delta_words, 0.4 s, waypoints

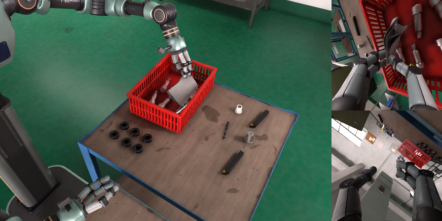R -154 680 365, 74 0 67, -53 62 58, 45, tips 0 -31 146, 12 30 147, -12 31 147. L 75 670 844, 34 82 -46, -48 58 66, 1, tips 0 11 147, 12 -8 148, -12 -6 148. Camera 1788, 0 72 69, 100 0 0

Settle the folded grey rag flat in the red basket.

R right 0 tipaway 0 open 1t500500500i500501500m500500500 L right 3 down 30 away 15 cw 1 close 1t500483492i500514494m500515493
